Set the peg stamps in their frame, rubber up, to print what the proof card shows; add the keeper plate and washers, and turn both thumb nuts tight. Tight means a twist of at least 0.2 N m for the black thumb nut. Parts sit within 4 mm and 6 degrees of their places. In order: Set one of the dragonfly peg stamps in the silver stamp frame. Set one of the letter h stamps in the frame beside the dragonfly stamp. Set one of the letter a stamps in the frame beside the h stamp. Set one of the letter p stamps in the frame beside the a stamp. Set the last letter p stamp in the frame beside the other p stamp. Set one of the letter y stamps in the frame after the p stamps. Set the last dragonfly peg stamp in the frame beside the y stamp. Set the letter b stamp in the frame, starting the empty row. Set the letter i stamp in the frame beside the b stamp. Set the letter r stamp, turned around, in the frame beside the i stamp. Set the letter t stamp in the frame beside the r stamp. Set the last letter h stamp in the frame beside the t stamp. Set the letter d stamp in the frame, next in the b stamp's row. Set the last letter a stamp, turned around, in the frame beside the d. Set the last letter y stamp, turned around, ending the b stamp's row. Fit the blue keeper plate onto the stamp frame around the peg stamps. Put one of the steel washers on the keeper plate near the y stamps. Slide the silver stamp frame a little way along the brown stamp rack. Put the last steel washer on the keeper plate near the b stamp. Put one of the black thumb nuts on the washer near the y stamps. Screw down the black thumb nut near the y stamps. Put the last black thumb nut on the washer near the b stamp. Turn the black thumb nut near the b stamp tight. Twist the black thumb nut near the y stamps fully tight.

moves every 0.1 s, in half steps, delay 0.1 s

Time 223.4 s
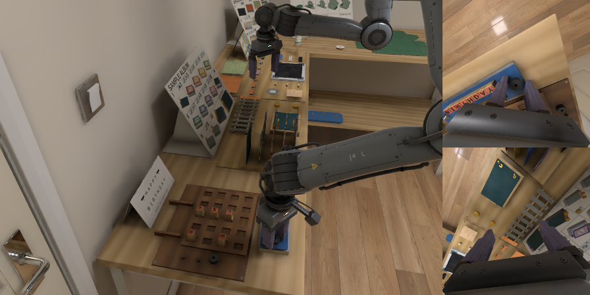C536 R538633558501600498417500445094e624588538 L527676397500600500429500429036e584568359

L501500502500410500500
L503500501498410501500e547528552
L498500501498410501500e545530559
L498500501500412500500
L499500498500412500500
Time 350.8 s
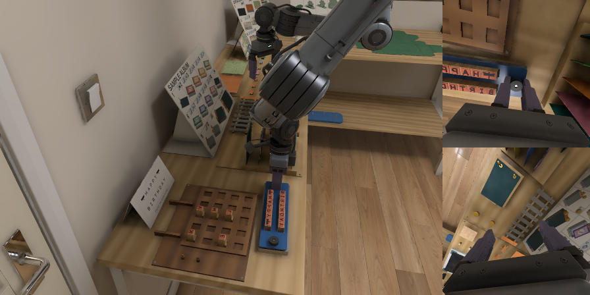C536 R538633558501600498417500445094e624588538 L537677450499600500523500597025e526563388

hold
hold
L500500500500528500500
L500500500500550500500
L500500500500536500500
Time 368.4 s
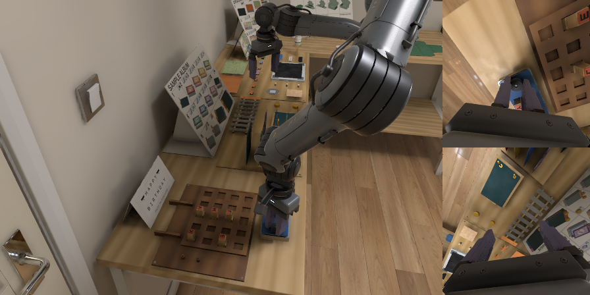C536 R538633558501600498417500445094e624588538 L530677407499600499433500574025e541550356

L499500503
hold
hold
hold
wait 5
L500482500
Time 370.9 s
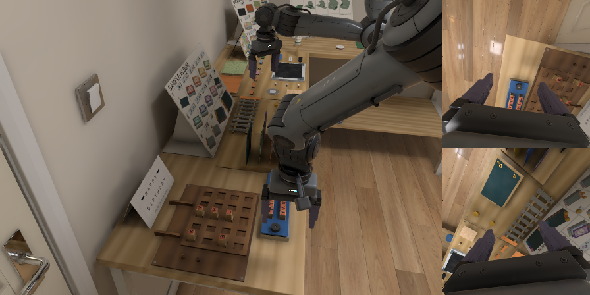C536 R538633558501600498417499445094e624588538 L533649388500600499401500514094e552524338

L500490485
hold
L500500500500500500500
hold
hold
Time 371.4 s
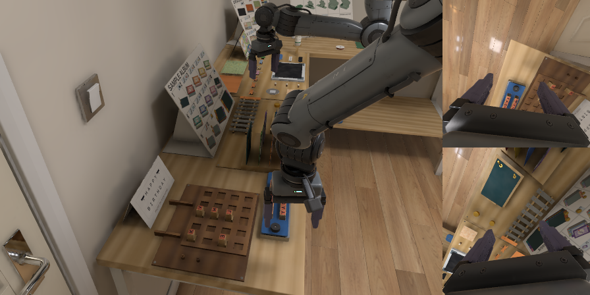C536 R538633558501600498417500445094e624588538 L533646385500600499400500503094e554520337

hold
hold
hold
hold
hold
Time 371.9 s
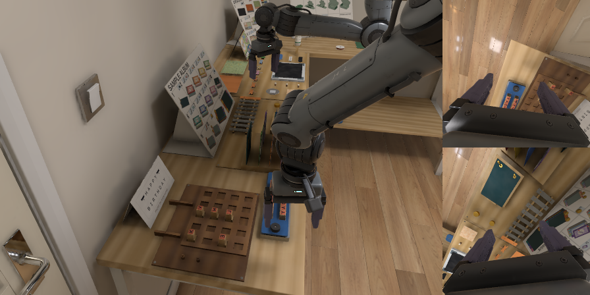C536 R538633558501600498417500445094e624588538 L533646385500600499400500503094e554520337

hold
hold
hold
hold
hold
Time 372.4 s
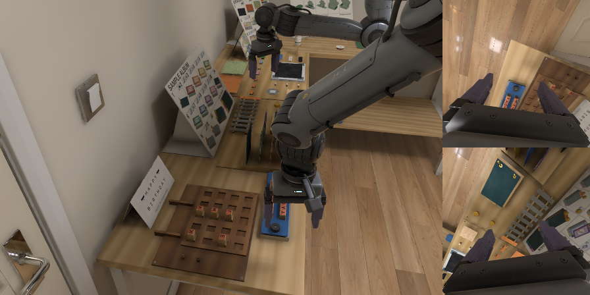C536 R538633558501600498417500445094e624588538 L533646385500600499400500503094e554520337

done
